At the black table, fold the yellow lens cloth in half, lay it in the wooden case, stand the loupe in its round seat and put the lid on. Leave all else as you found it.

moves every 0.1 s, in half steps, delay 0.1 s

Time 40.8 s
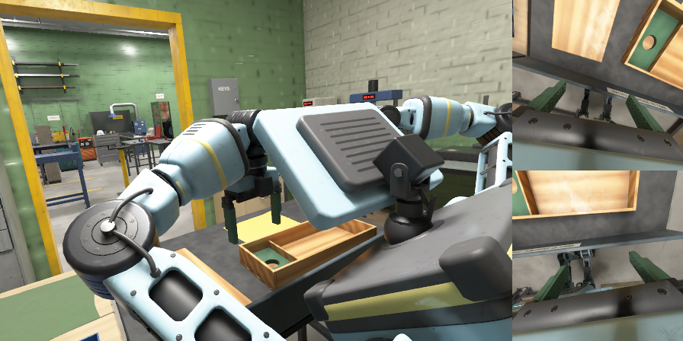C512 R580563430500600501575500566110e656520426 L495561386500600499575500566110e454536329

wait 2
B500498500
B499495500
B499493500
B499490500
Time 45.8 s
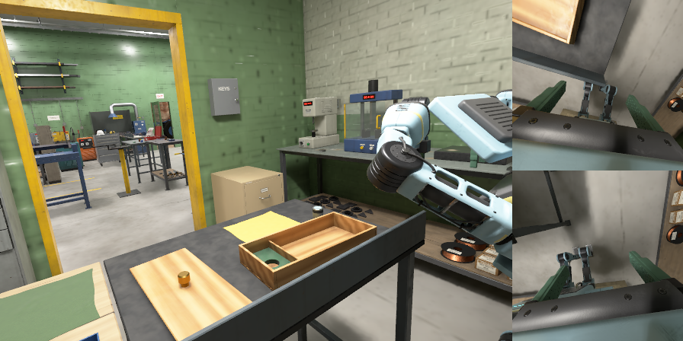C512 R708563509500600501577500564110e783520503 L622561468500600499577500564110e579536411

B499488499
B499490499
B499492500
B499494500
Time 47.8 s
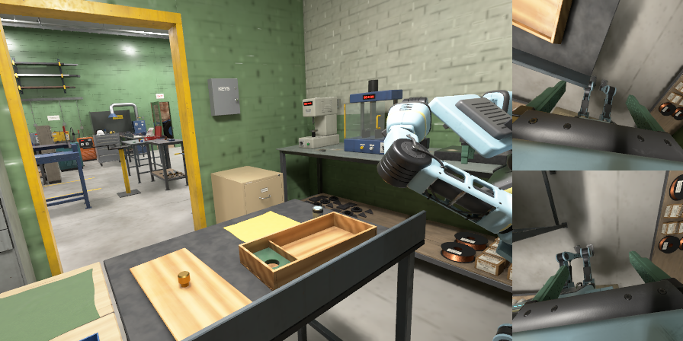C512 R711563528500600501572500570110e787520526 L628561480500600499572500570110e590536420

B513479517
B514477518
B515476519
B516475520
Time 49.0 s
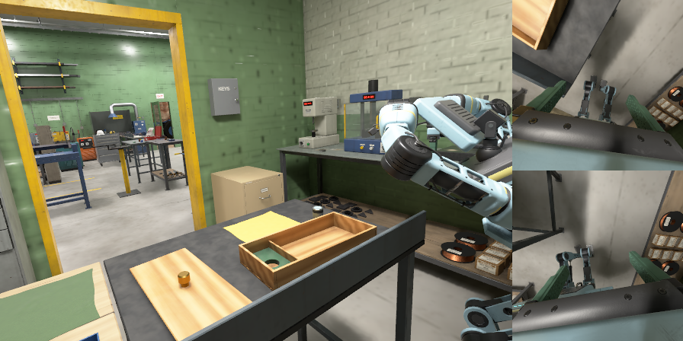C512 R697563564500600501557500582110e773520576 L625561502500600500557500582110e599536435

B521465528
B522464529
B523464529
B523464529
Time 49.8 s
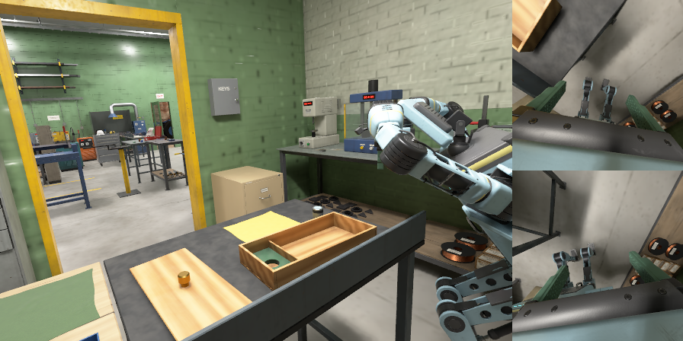C512 R679563595499600500542500591110e752520619 L619561521500600500541500591110e605537450

B525461532
B524460532
B525460532
B525460532
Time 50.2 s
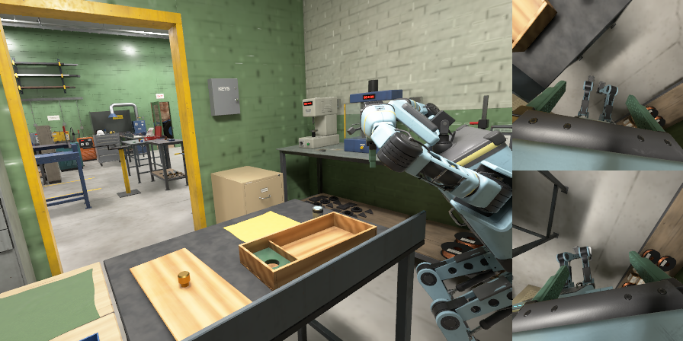C512 R667563610499600500533500595110e737520641 L614561531500600500532500595110e607537459

B525460532
B526459533
B526460533
B526459533
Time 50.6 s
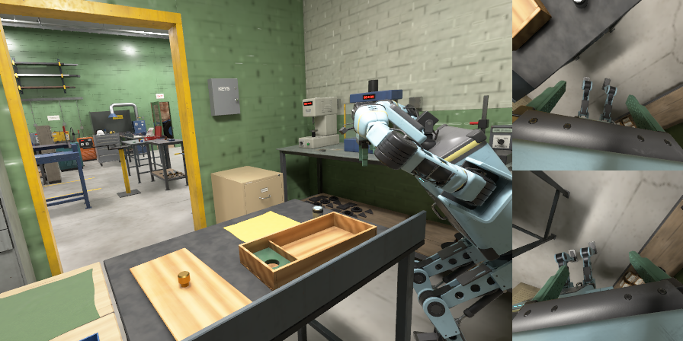C512 R655563622499600500524500597110e720520662 L609561539500600500524500597110e608537468

B525459533
B525460532
B525460532
B525460532
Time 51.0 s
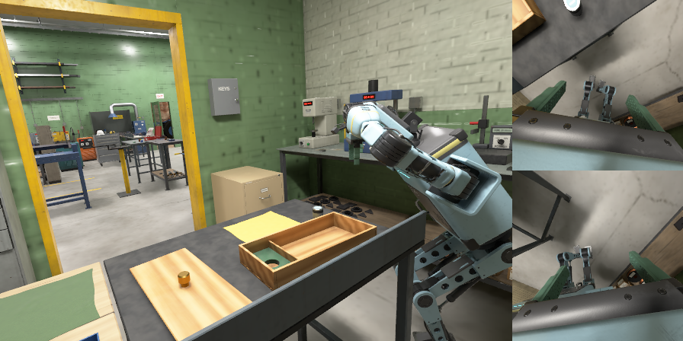C512 R638563637499600500513500599110e700520682 L602561549500600500513500599110e608537478

B525460532
B525460532
B524461531
B524461531
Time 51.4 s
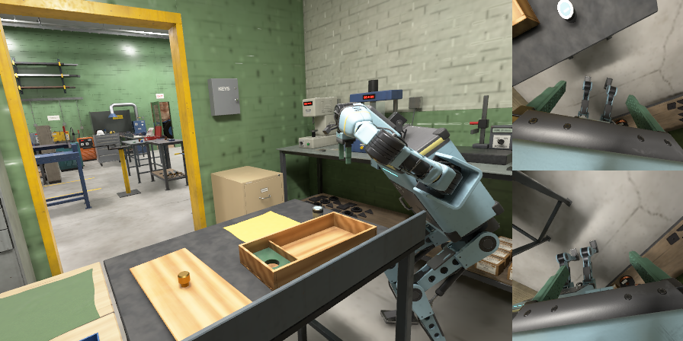C512 R621563648499600500504500600110e679520699 L594561557501600500504500600110e608536487

B524462531
B523463530
B523463529
B523463529
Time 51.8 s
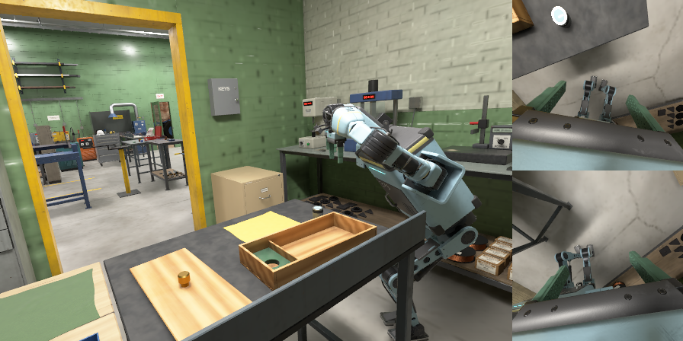C512 R605563657499600500494500600110e658520713 L586561564501600500494500600110e606536495

B522465529
B522465528
B521466527
B520467526
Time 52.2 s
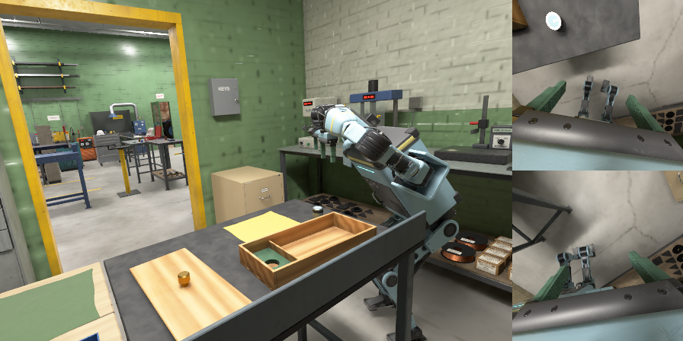C512 R589563664499600500486500599110e637520725 L578561570501600500486500599110e604536503

B520468526
B520468526
B519470525
B518471523
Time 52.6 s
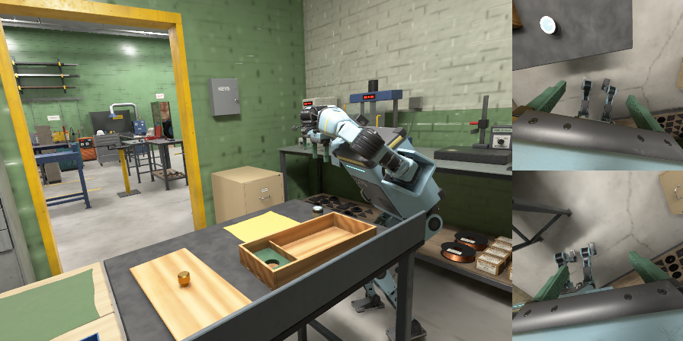C512 R574563670499600500478500598110e617520733 L571561575501600500478500598110e602536510

B517472522
B516473522
B516474521
B515475520
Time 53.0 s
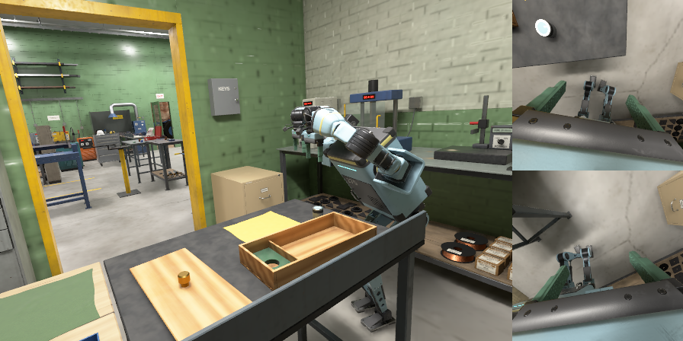C512 R562563673499600500472500596110e599520740 L565561578501600500472500596110e600536516

B515476519
B514478518
B513479516
B512480515
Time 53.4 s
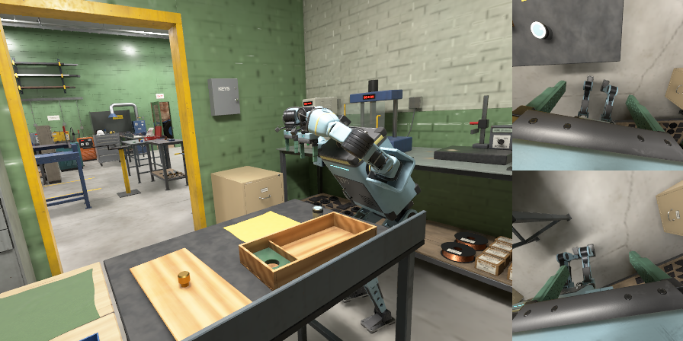C512 R551563675499600500467500594110e583520744 L559561580501600500467500594110e597536521

B511482514
B510483513
B509485513
B508486512
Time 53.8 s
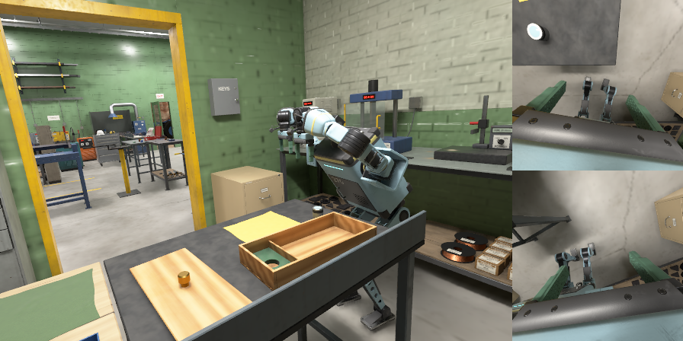C512 R541563677499600500462500593110e571520747 L554561582501600500462500593110e595536524

B507488510
B507489508
B506490507
B505492506
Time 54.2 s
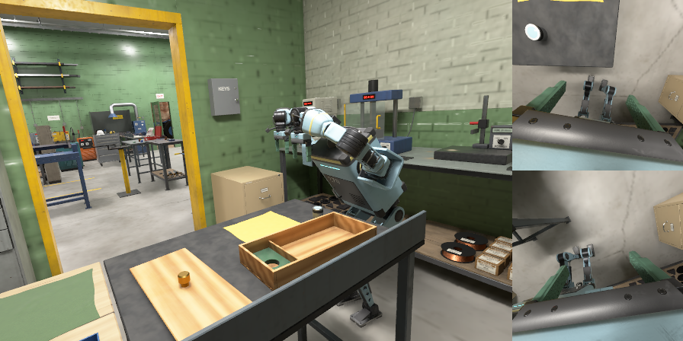C512 R535563677499600500460500591110e563520748 L551561583501600500460500591110e593536527

B504494505
B503495504
B501496503
hold
